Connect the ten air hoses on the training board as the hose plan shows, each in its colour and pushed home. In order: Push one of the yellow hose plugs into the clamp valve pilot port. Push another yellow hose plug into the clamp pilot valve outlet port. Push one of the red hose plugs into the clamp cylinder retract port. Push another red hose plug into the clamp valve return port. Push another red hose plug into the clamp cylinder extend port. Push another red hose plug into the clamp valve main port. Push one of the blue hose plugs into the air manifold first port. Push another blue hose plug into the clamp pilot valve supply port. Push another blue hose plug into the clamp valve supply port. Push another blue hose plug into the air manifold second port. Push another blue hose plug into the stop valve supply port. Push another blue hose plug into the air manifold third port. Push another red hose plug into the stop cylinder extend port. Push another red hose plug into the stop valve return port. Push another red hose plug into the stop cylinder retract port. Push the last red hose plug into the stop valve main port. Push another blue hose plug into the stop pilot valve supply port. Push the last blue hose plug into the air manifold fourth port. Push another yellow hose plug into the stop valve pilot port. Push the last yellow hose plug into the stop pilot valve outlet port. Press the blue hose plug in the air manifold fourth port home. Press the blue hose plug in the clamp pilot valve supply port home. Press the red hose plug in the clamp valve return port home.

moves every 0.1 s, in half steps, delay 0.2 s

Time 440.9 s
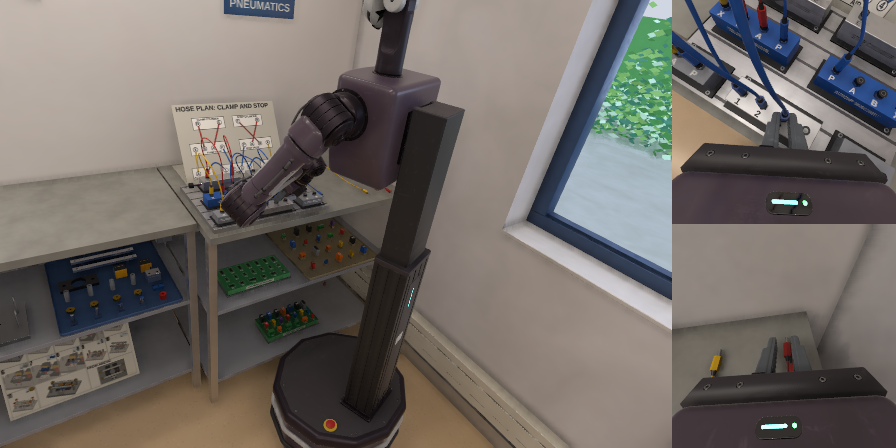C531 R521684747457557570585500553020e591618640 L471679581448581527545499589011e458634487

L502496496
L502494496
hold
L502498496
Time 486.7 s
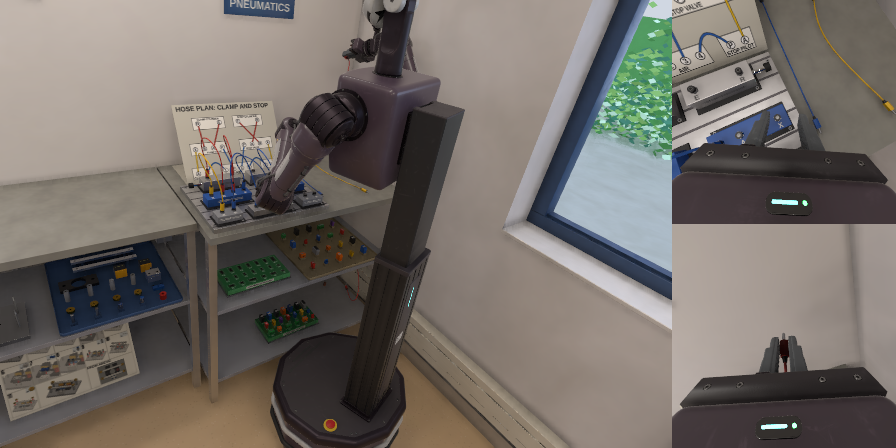C531 R519576732439539569578542546013e596601647 L487663625494582557599500511040e474639515

hold
hold
hold
hold
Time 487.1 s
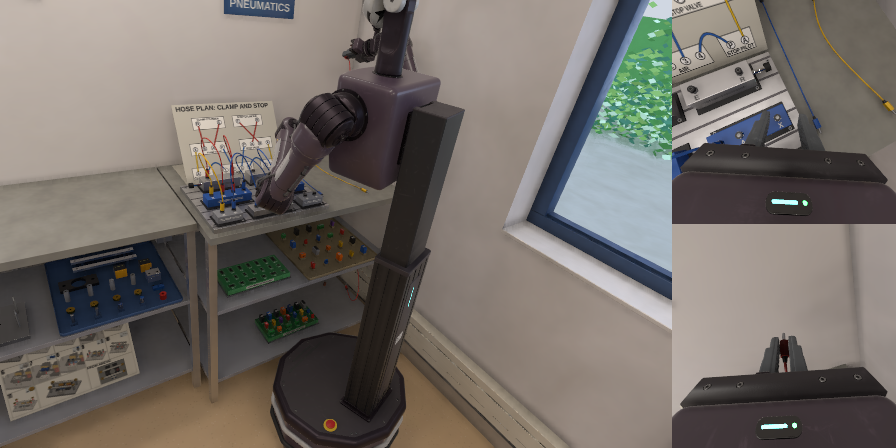C531 R519576732439539569578542546013e596601647 L487663625494582557599500511040e474639515

hold
hold
hold
hold
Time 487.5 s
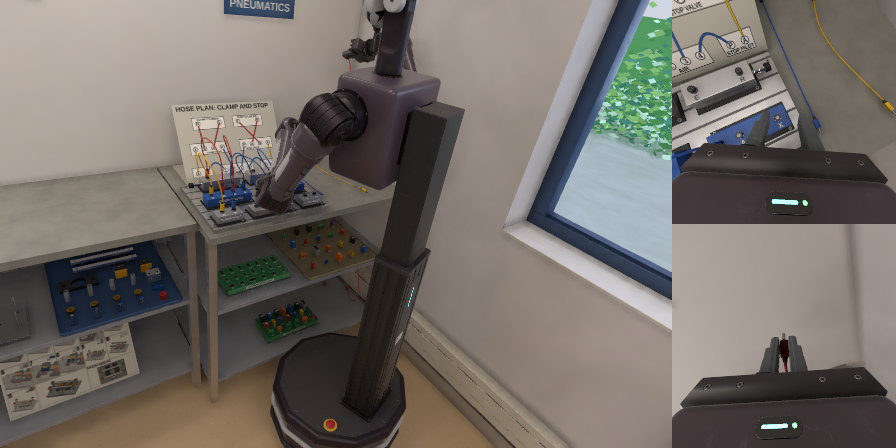C531 R519576732439539569578542546013e596601647 L487663625494582557599500511040e474639515

hold
hold
hold
hold
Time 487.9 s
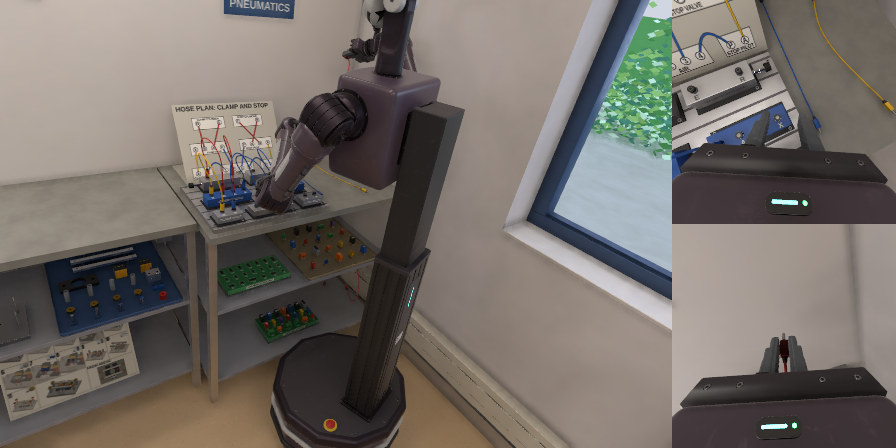C531 R519576732439539569578542546013e596601647 L487663625494582557599500511040e474639515

hold
hold
hold
hold
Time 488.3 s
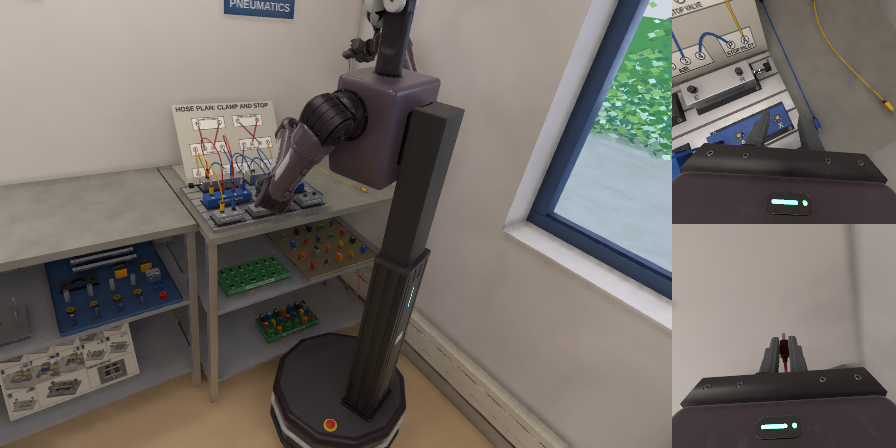C531 R519576732439539569578542546013e596601647 L487663625494582557599500511040e474639515

hold
hold
hold
hold
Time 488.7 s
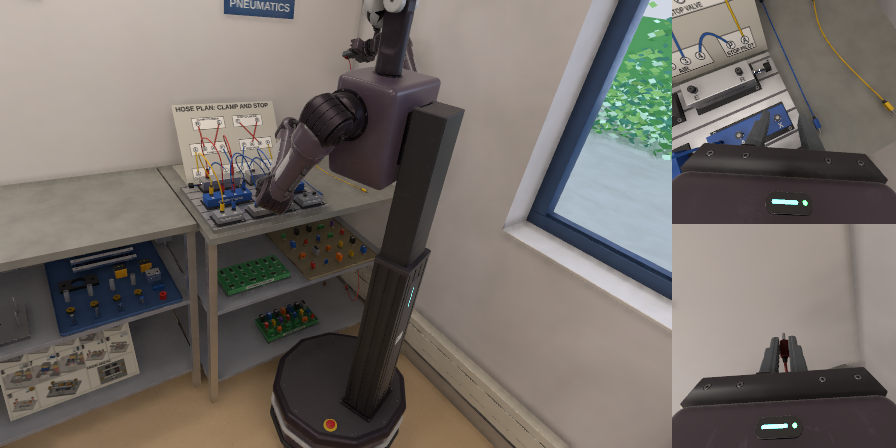C531 R519576732439539569578542546013e596601647 L487663625494582557599500511040e474639515

hold
hold
hold
hold
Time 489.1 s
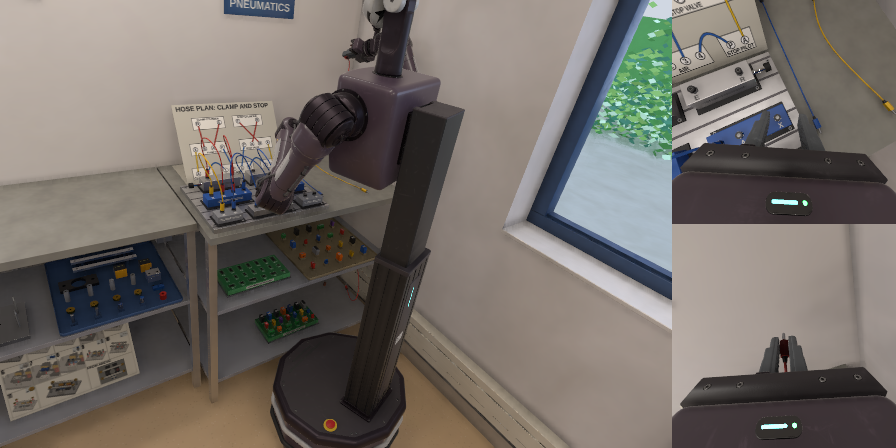C531 R519576732439539569578542546013e596601647 L487663625494582557599500511040e474639515

hold
hold
hold
hold
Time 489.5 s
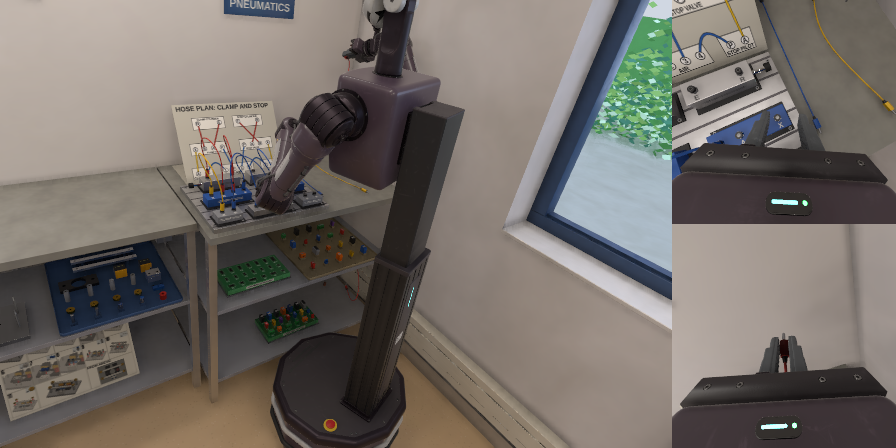C531 R519576732439539569578542546013e596601647 L487663625494582557599500511040e474639515

hold
hold
hold
hold
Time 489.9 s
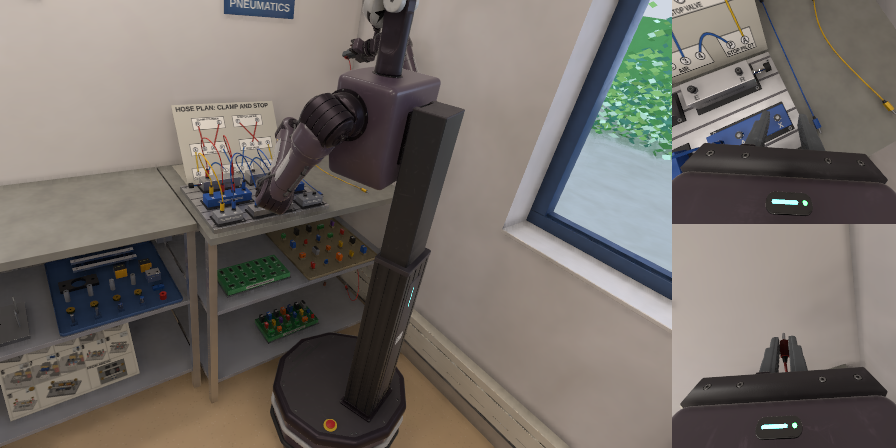C531 R519576732439539569578542546013e596601647 L487663625494582557599500511040e474639515

hold
hold
hold
hold
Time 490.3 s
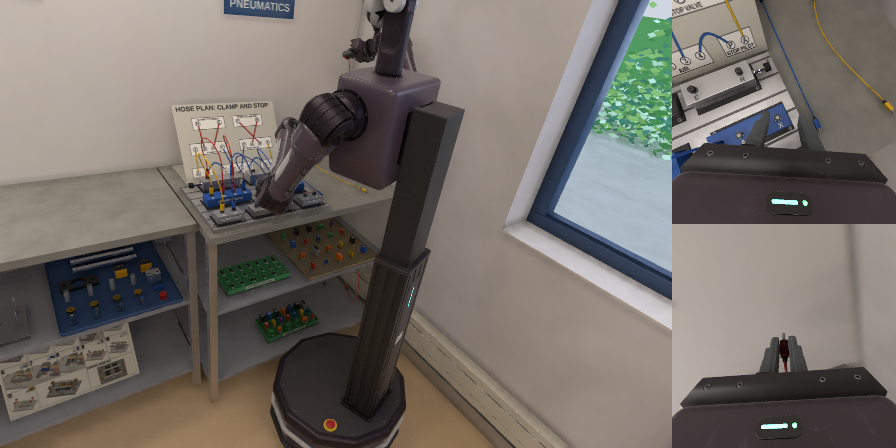C531 R519576732439539569578542546013e596601647 L487663625494582557599500511040e474639515

hold
hold
hold
hold
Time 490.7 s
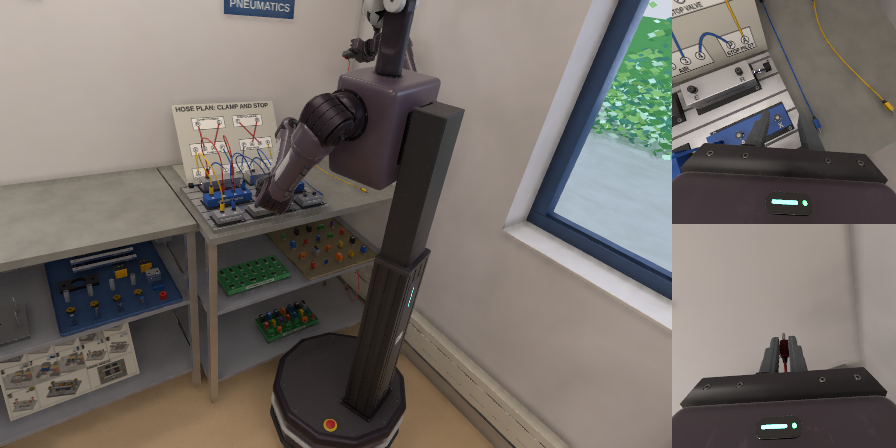C531 R519576732439539569578542546013e596601647 L487663625494582557599500511040e474639515

hold
hold
hold
hold
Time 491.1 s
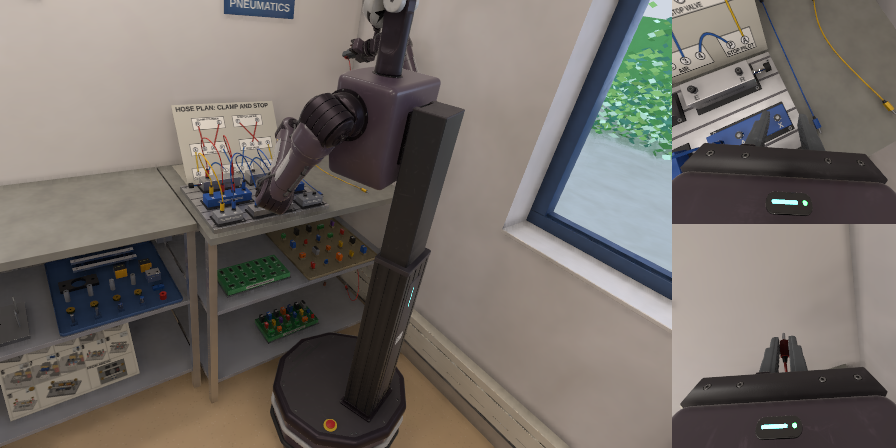C531 R519576732439539569578542546013e596601647 L487663625494582557599500511040e474639515

hold
hold
hold
hold
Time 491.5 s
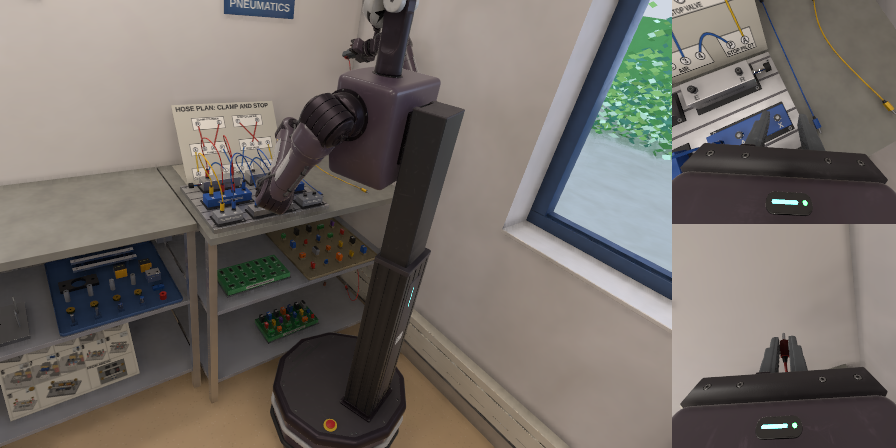C531 R519576732439539569578542546013e596601647 L487663625494582557599500511040e474639515

hold
hold
hold
hold
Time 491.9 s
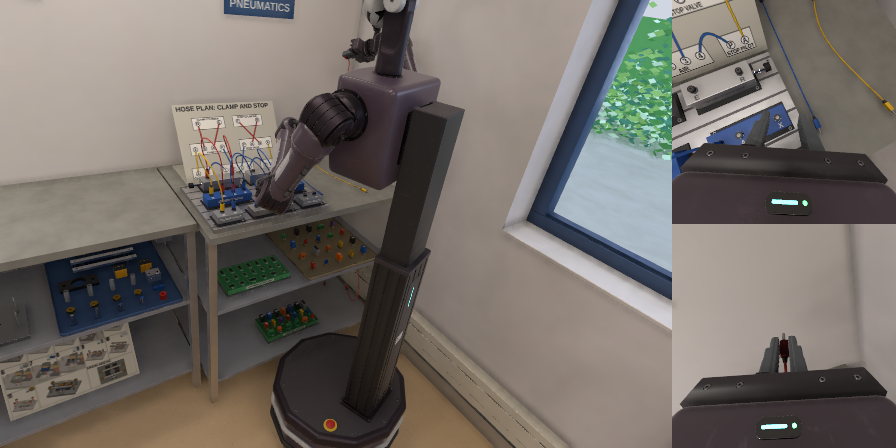C531 R519576732439539569578542546013e596601647 L487663625494582557599500511040e474639515

hold
hold
hold
hold
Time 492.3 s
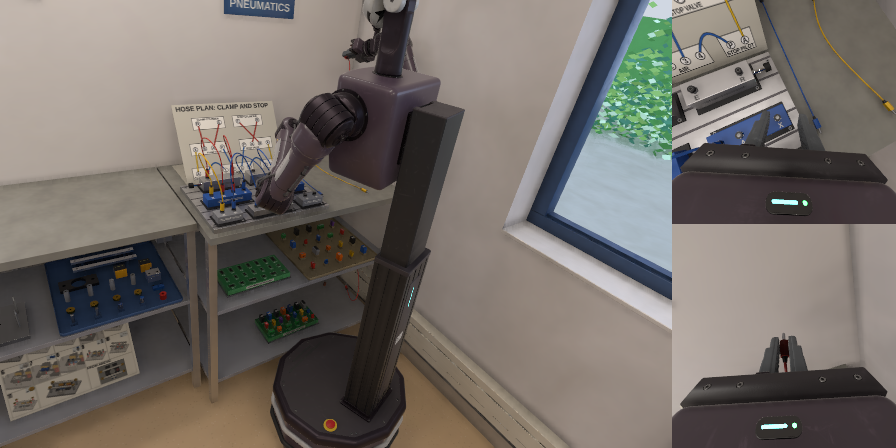C531 R519576732439539569578542546013e596601647 L487663625494582557599500511040e474639515

hold
hold
hold
hold
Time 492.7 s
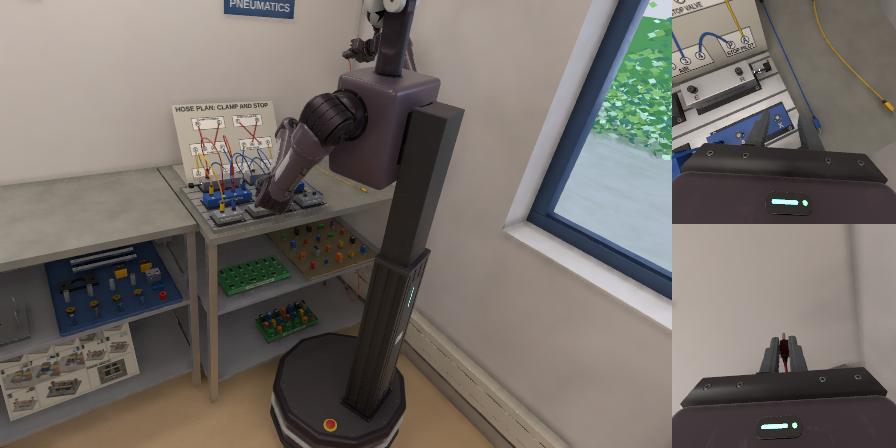C531 R519576732439539569578542546013e596601647 L487663625494582557599500511040e474639515

hold
hold
hold
hold
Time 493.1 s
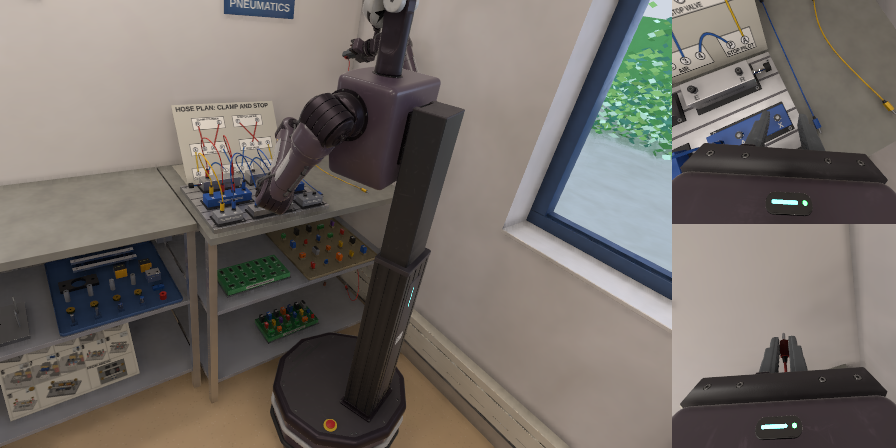C531 R519576732439539569578542546013e596601647 L487663625494582557599500511040e474639515

hold
hold
hold
hold
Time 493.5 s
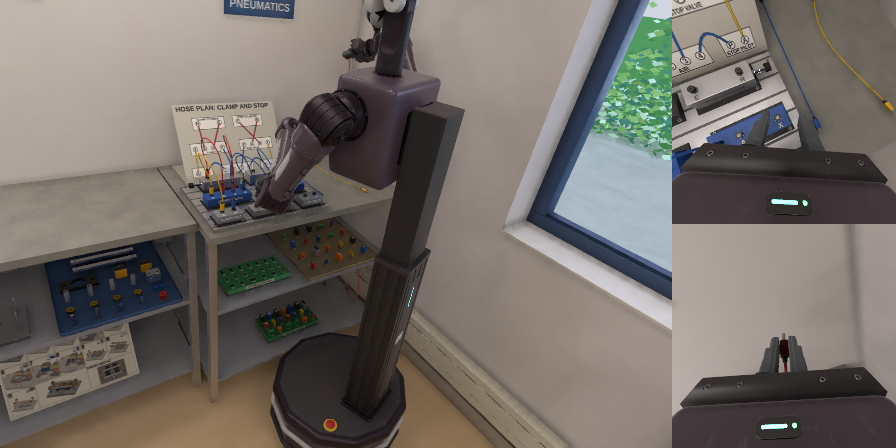C531 R519576732439539569578542546013e596601647 L487663625494582557599500511040e474639515

hold
hold
hold
hold
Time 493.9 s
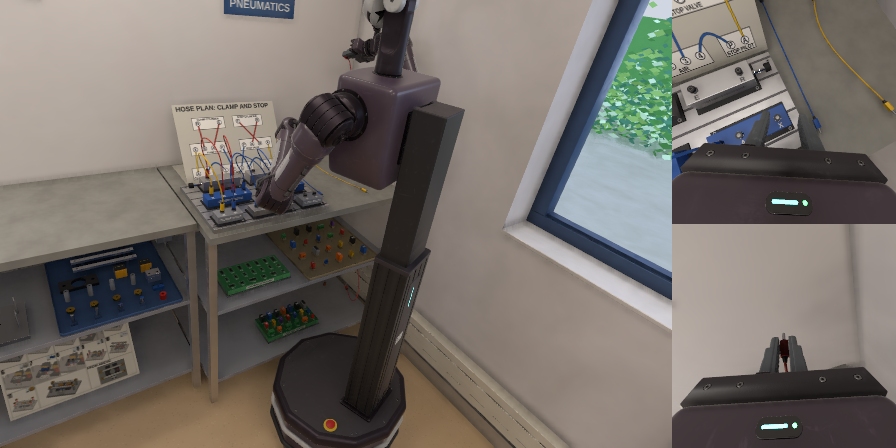C531 R519576732439539569578542546013e596601647 L487663625494582557599500511040e474639515

hold
hold
hold
hold
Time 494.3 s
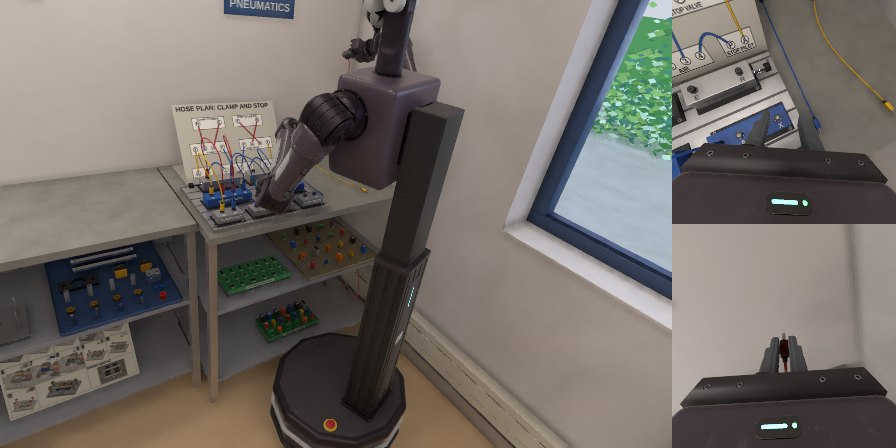C531 R519576732439539569578542546013e596601647 L487663625494582557599500511040e474639515

hold
hold
hold
hold
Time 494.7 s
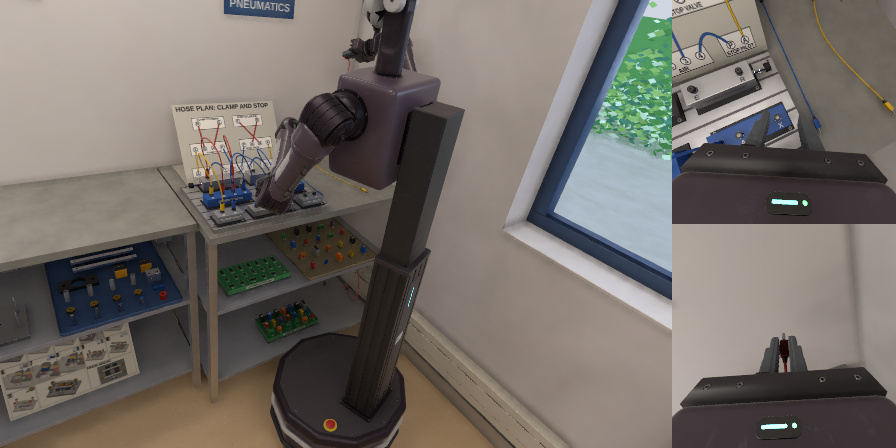C531 R519576732439539569578542546013e596601647 L487663625494582557599500511040e474639515

hold
hold
hold
hold
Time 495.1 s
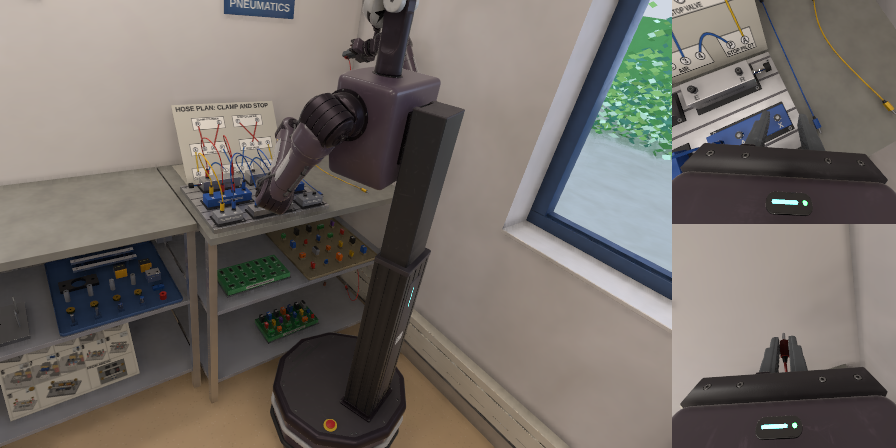C531 R519576732439539569578542546013e596601647 L487663625494582557599500511040e474639515

hold
hold
hold
hold
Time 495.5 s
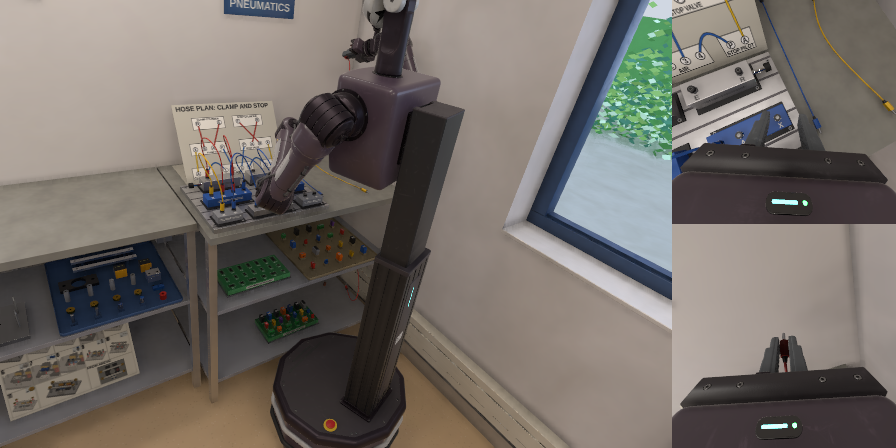C531 R519576732439539569578542546013e596601647 L487663625494582557599500511040e474639515

hold
hold
hold
hold
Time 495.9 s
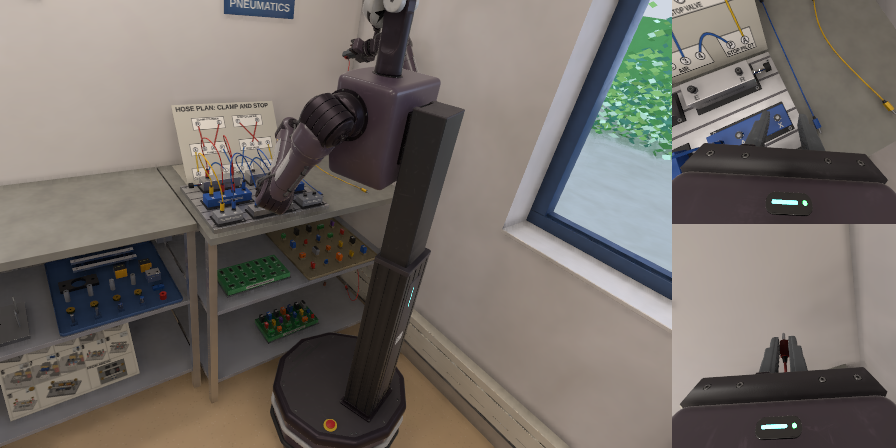C531 R519576732439539569578542546013e596601647 L487663625494582557599500511040e474639515

hold
hold
hold
hold
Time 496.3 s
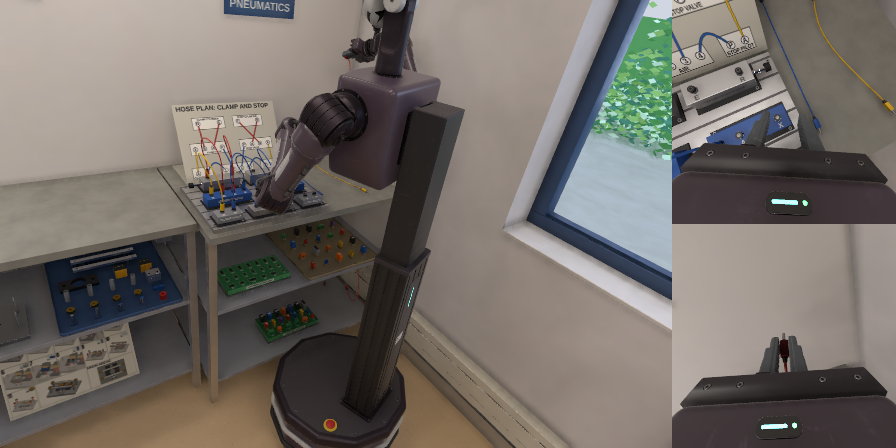C531 R519576732439539569578542546013e596601647 L487663625494582557599500511040e474639515

hold
hold
hold
hold
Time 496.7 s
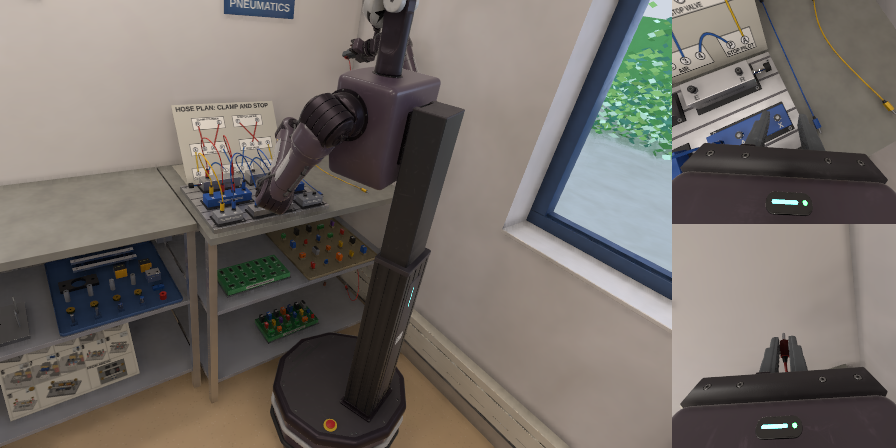C531 R519576732439539569578542546013e596601647 L487663625494582557599500511040e474639515

hold
hold
hold
hold
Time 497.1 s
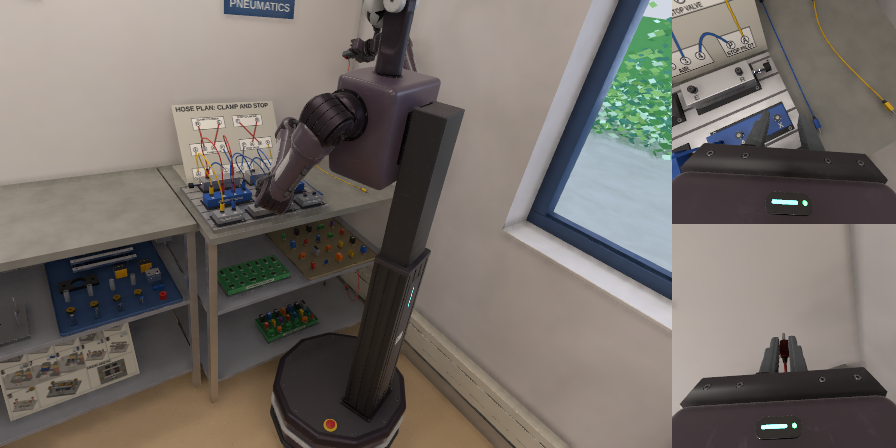C531 R519576732439539569578542546013e596601647 L487663625494582557599500511040e474639515

hold
hold
hold
hold
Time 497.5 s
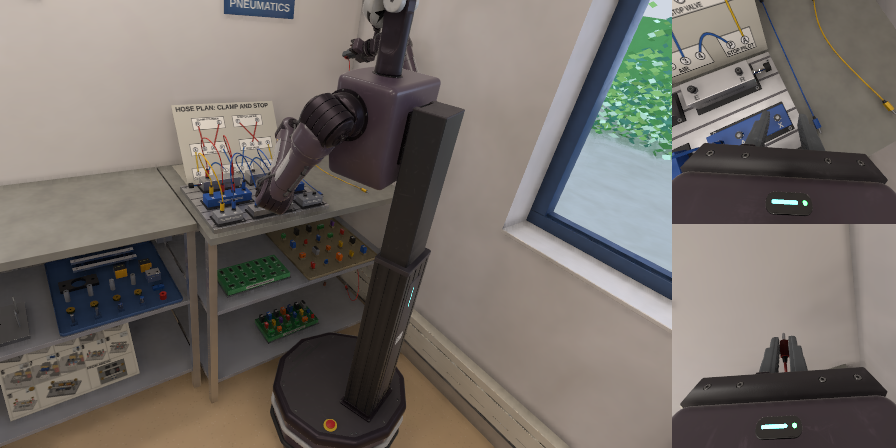C531 R519576732439539569578542546013e596601647 L487663625494582557599500511040e474639515

hold
hold
hold
hold
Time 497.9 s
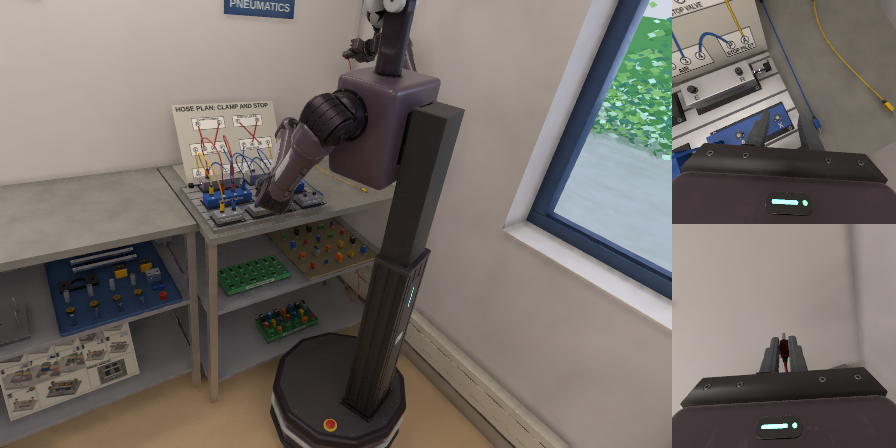C531 R519576732439539569578542546013e596601647 L487663625494582557599500511040e474639515

hold
hold
hold
hold
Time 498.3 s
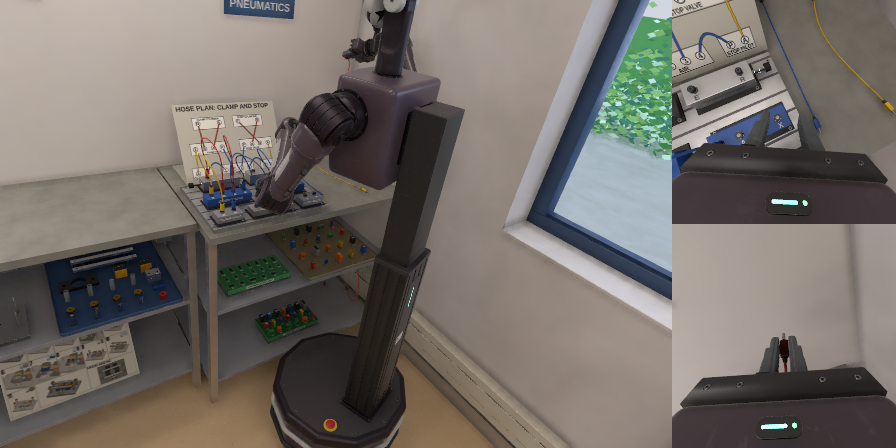C531 R519576732439539569578542546013e596601647 L487663625494582557599500511040e474639515

hold
hold
hold
hold
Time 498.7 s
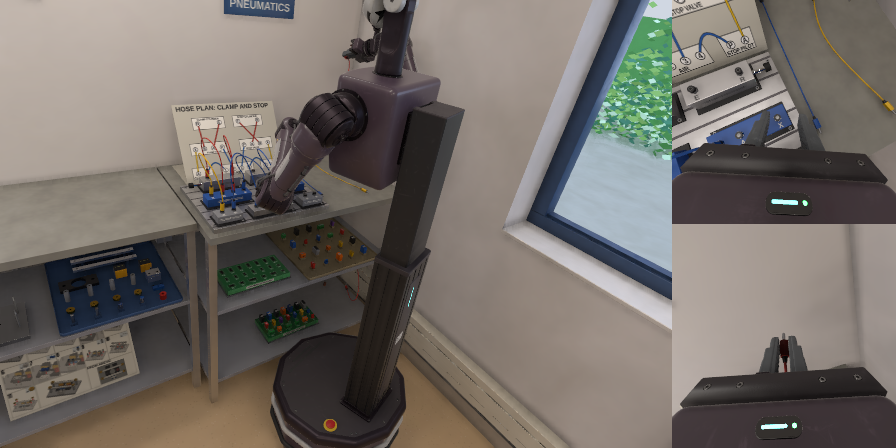C531 R519576732439539569578542546013e596601647 L487663625494582557599500511040e474639515

hold
hold
hold
hold
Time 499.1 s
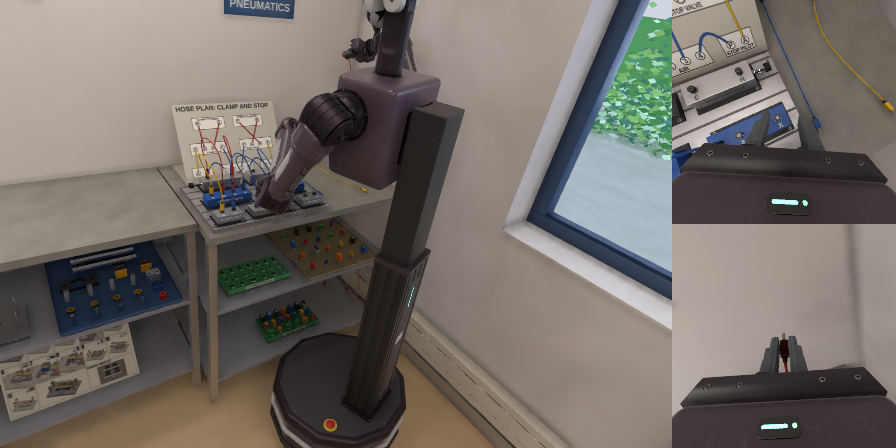C531 R519576732439539569578542546013e596601647 L487663625494582557599500511040e474639515

hold
hold
hold
hold
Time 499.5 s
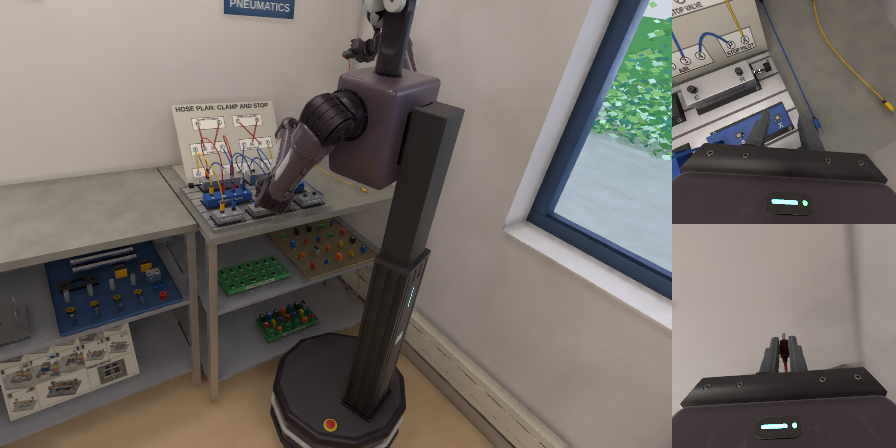C531 R519576732439539569578542546013e596601647 L487663625494582557599500511040e474639515

hold
hold
hold
hold
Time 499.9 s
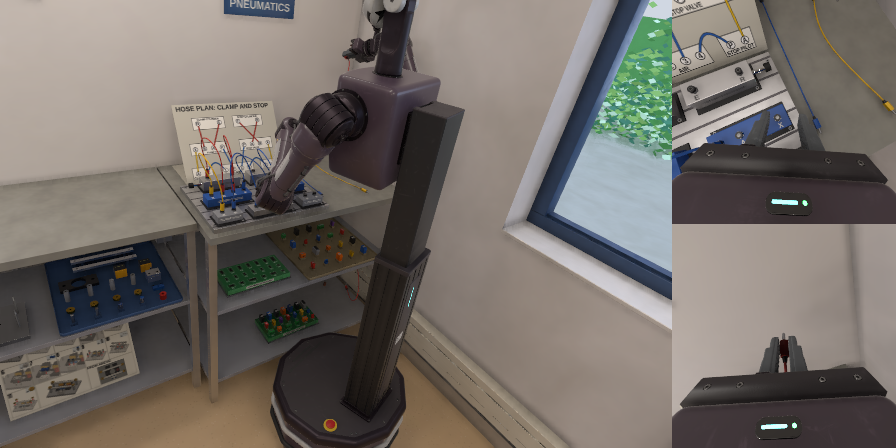C531 R519576732439539569578542546013e596601647 L487663625494582557599500511040e474639515

hold
hold
hold
hold
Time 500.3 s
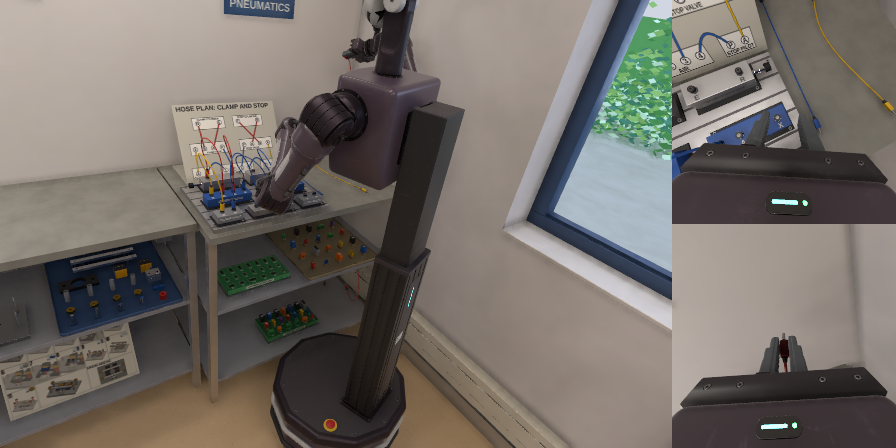C531 R519576732439539569578542546013e596601647 L487663625494582557599500511040e474639515

hold
hold
hold
hold
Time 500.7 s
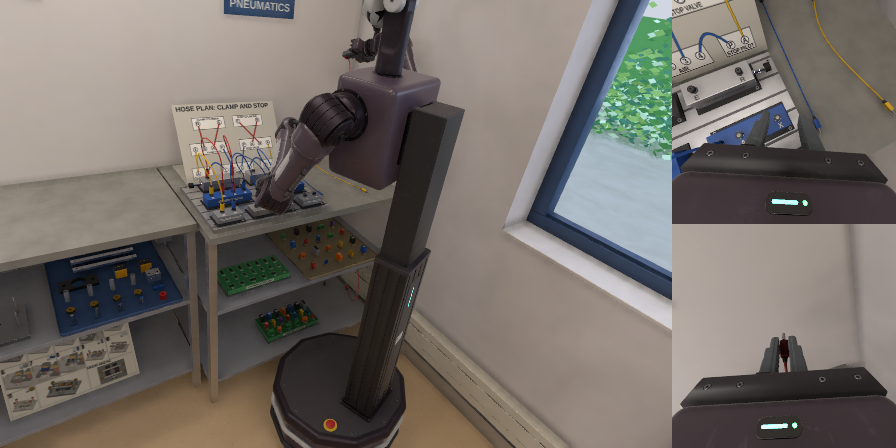C531 R519576732439539569578542546013e596601647 L487663625494582557599500511040e474639515

hold
hold
hold
hold
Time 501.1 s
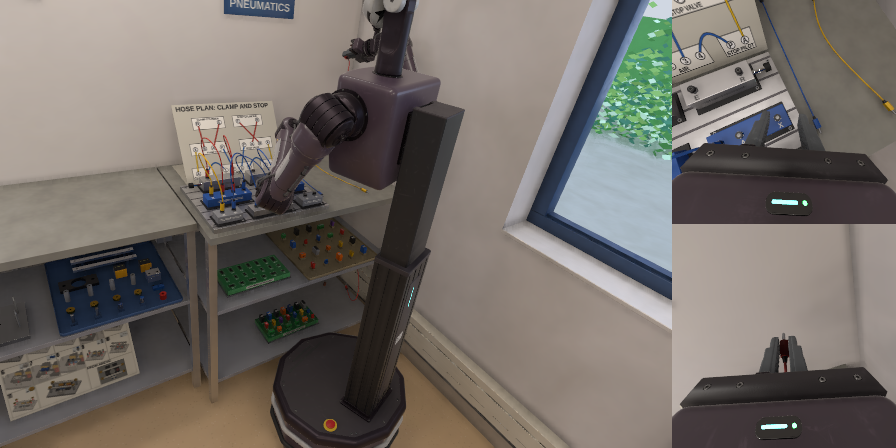C531 R519576732439539569578542546013e596601647 L487663625494582557599500511040e474639515

hold
hold
hold
hold
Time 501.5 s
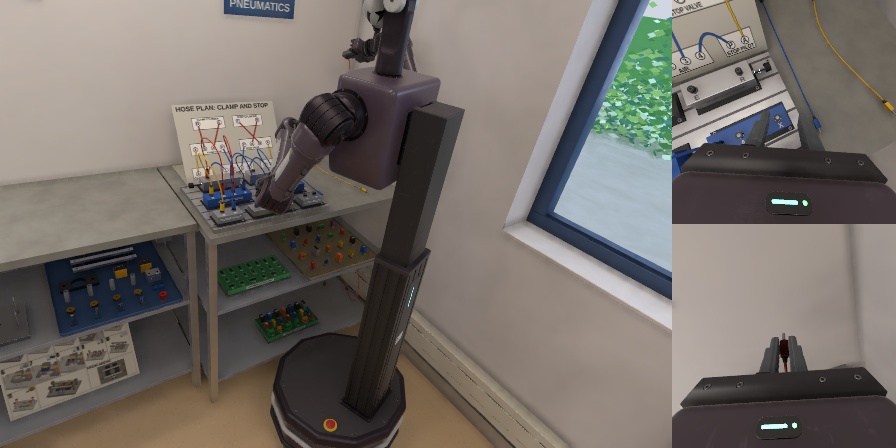C531 R519576732439539569578542546013e596601647 L487663625494582557599500511040e474639515

hold
hold
hold
hold
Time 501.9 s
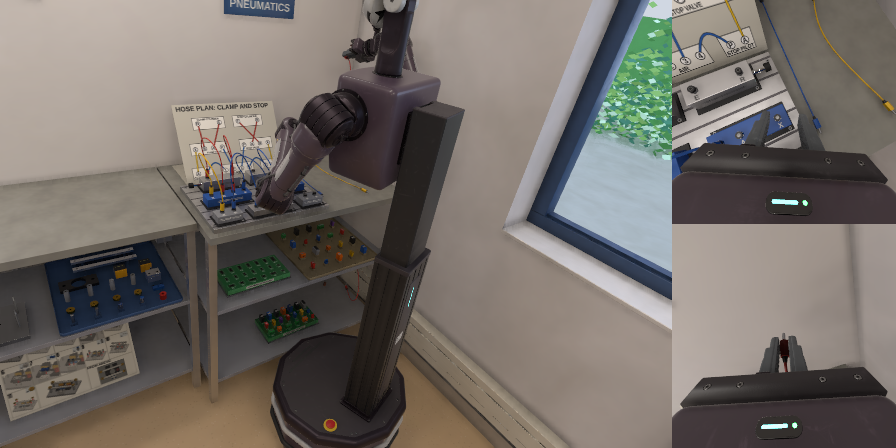C531 R519576732439539569578542546013e596601647 L487663625494582557599500511040e474639515

R502498493501500501500
hold
R500498494501500501500
R500496492
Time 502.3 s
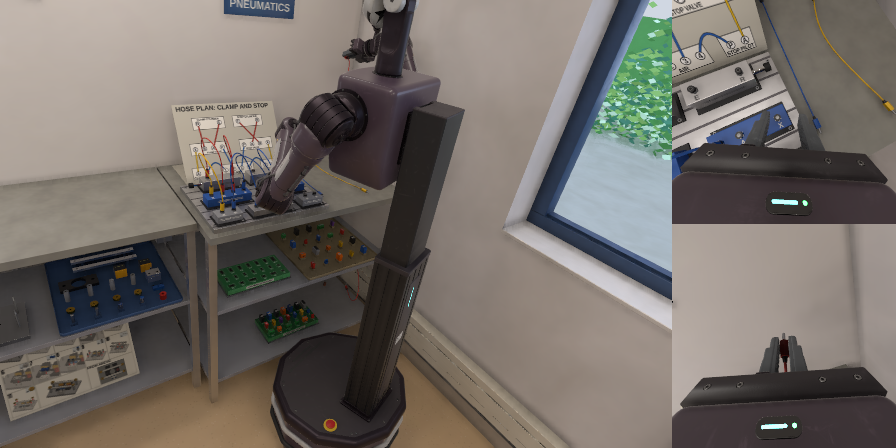C531 R519576732438538569578542546013e596602647 L487663625494582557599500511040e474639515

R500496489503498503500
R498494486503498506500
R494494481502498509500
R493492477501496510500
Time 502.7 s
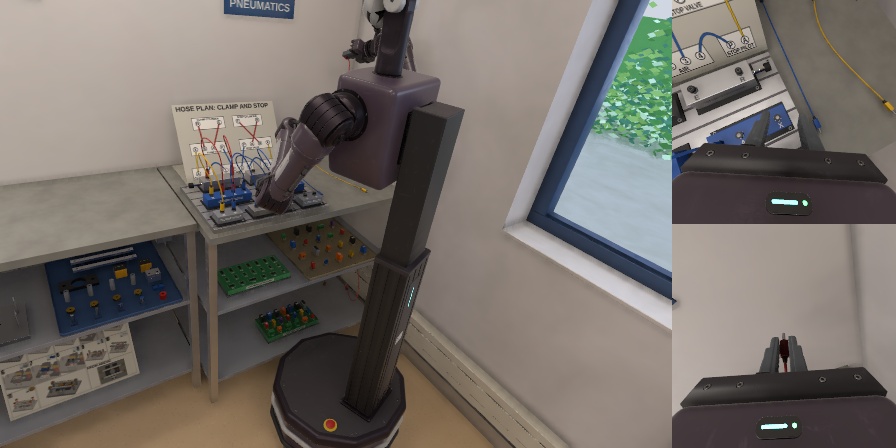C531 R519576731437536569577543548013e596604646 L487663625494582557599500511040e474639515

R490494468501496513500
R490492463502496514500
R486492458501494516500
R482490454501492518500
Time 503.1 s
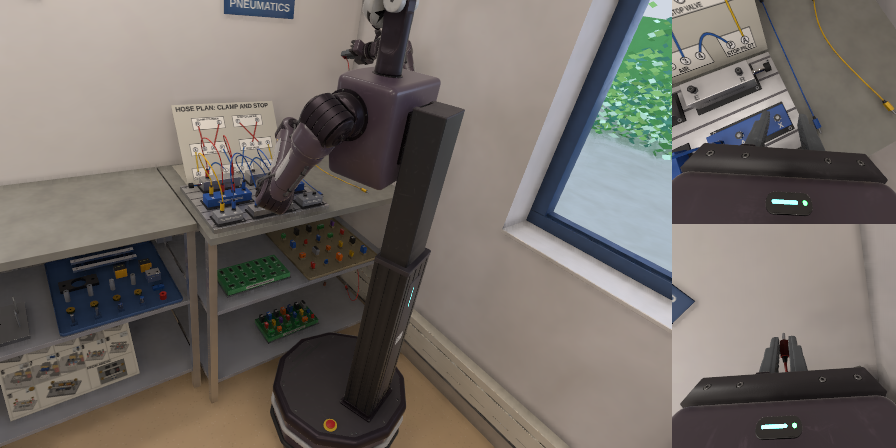C531 R516575726433530568572549550013e594609644 L487663625494582557599500511040e474639515

R480490448499490520500
R477490442499490520500e473542476
R473490438498490521500
R472488436496488522500
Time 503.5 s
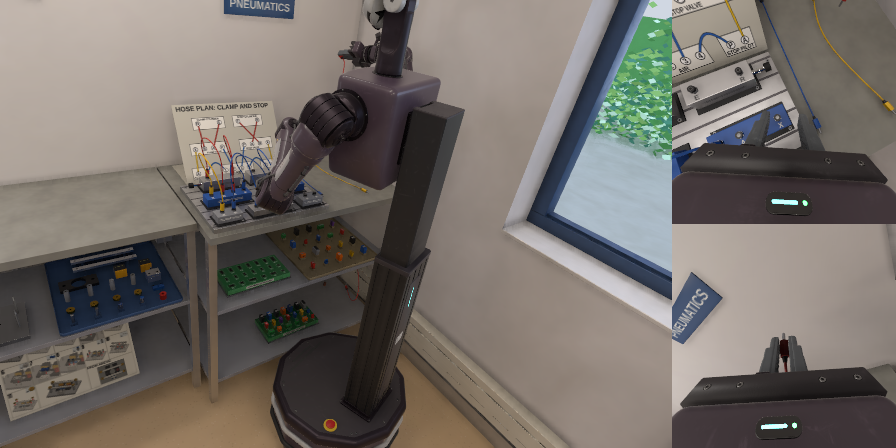C531 R512573716425520564561558554013e591618640 L487663625494582557599500511040e474639515

R472484436493486522500
R473482435491486522500
R476486435488486519500
R477488434486486518500
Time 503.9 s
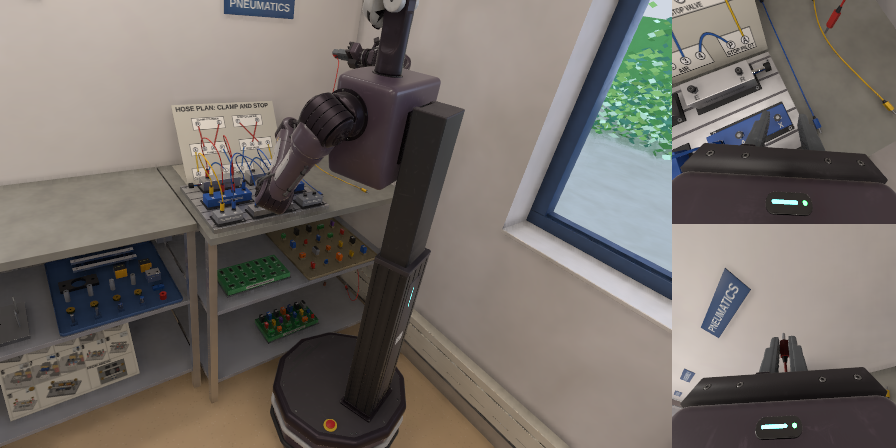C531 R506571703418509556545569556013e586627634 L487663625494582557599500511040e474639515

R474488437484488518500
R471488439482488516500e474516489
R474486439484488515500
R476484441484490512500e500502497
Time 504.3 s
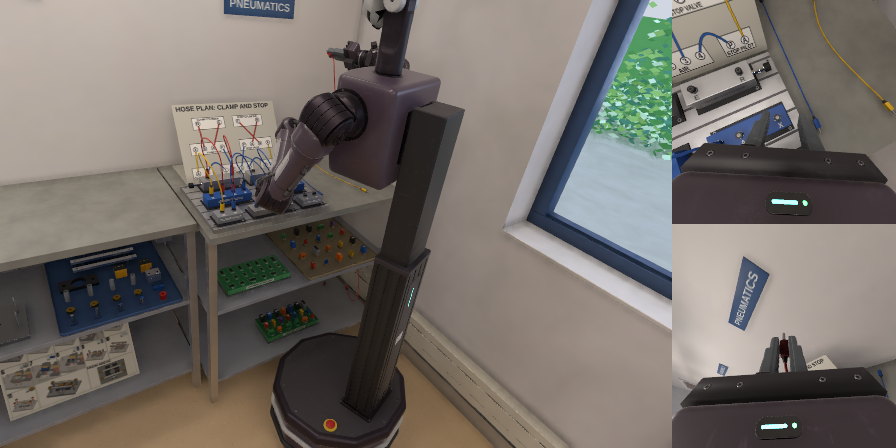C531 R500568689412503547530581551013e582631630 L487663625494582557599500511040e474639515

R480488448484490509500e520496501
R484492455484492509500
R486494458486492508500
R485494463486494505500
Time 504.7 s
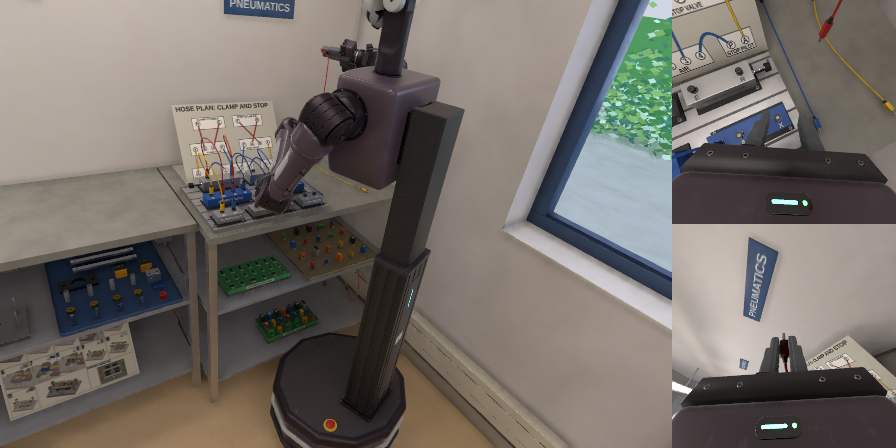C531 R495566678408500540519589542013e581632629 L487663625494582557599500511040e474639515

R487494468487496504500
R493494474491496502500
R497494479494496503500
R496496484494498503500
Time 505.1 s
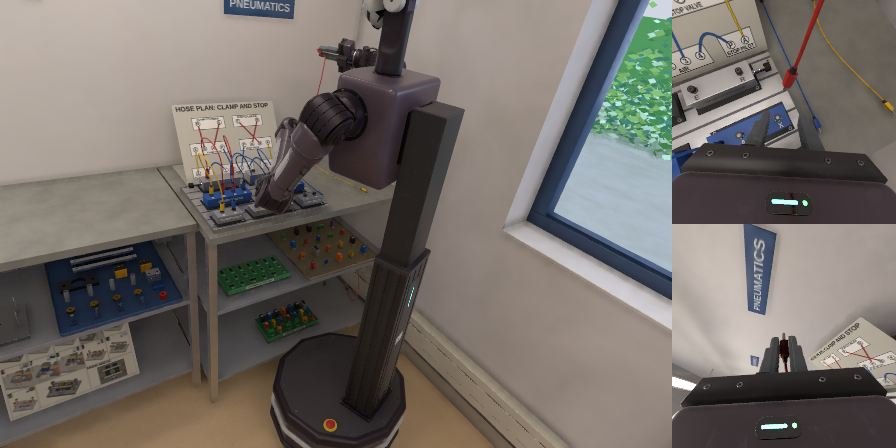C531 R492565671407500537513593533013e580632629 L487663625494582557599500511040e474639515

R498496489
R498496491497500500500
hold
R500496494
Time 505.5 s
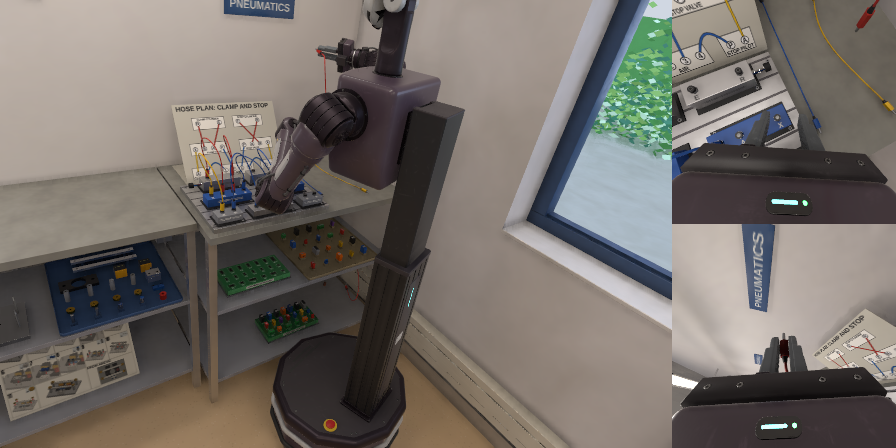C531 R491564669407500535512595530013e580632630 L487663625494582557599500511040e474639515

hold
hold
hold
hold
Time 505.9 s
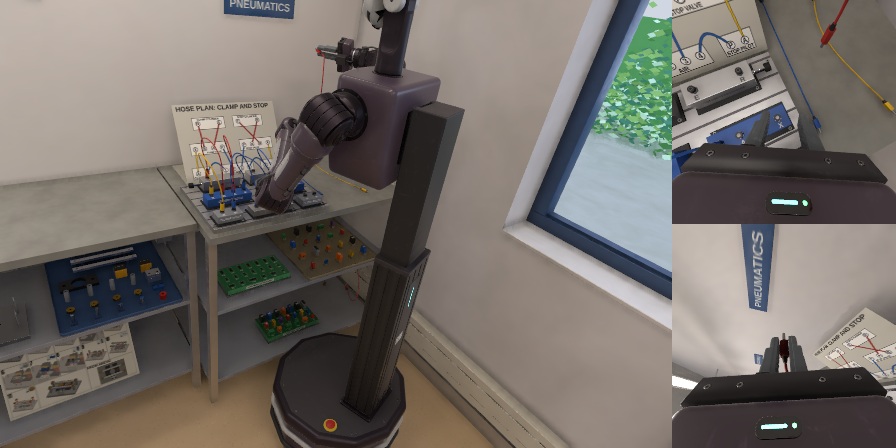C531 R491564668406501535512595529013e580631630 L487663625494582557599500511040e474639515

hold
hold
hold
hold
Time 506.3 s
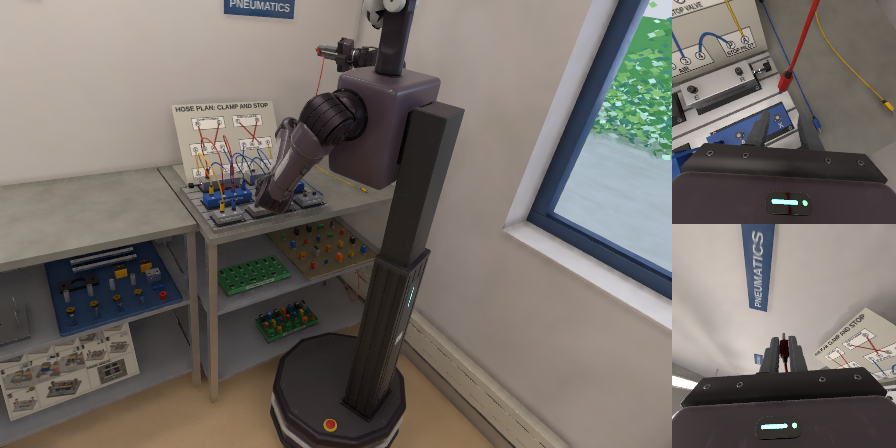C531 R491564668407501535512595529013e580631630 L487663625494582557599500511040e474639515

hold
hold
hold
hold
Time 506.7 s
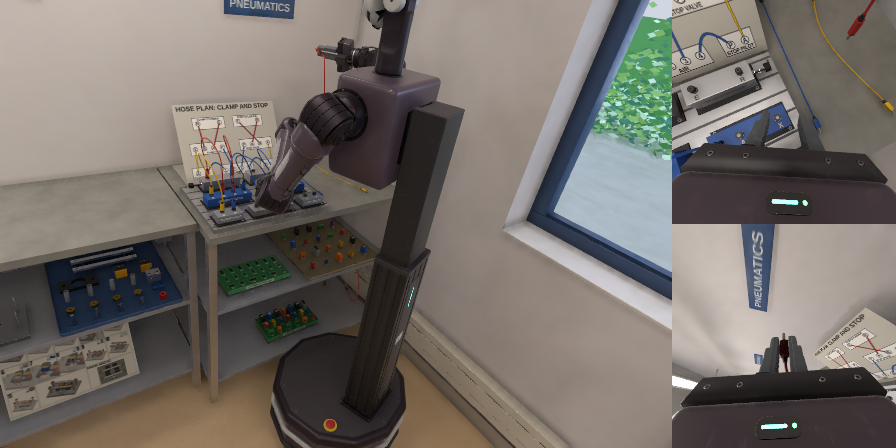C531 R491564668407501535512595529013e580631630 L487663625494582557599500511040e474639515

hold
hold
hold
hold
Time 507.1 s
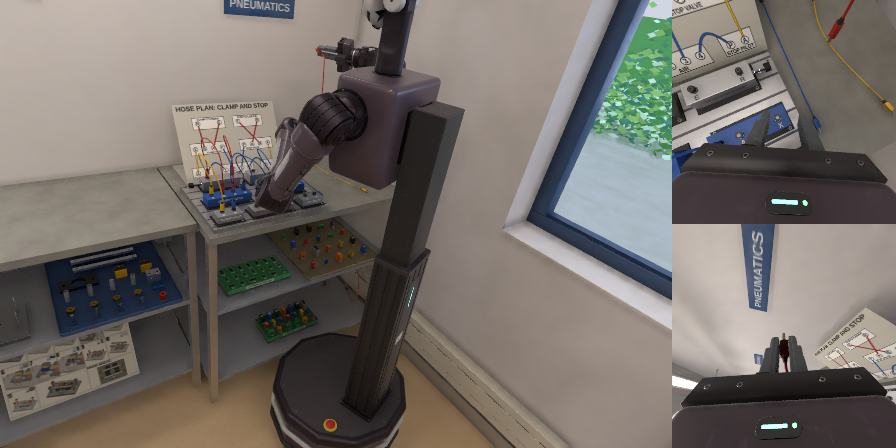C531 R491564668407501535512595529013e580631630 L487663625494582557599500511040e474639515

hold
hold
hold
hold
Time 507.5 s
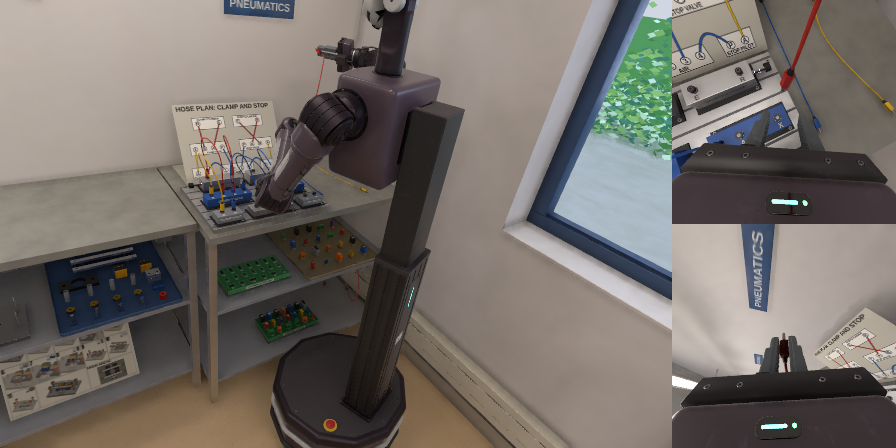C531 R491564668407501535512595529013e580631630 L487663625494582557599500511040e474639515

hold
hold
hold
hold
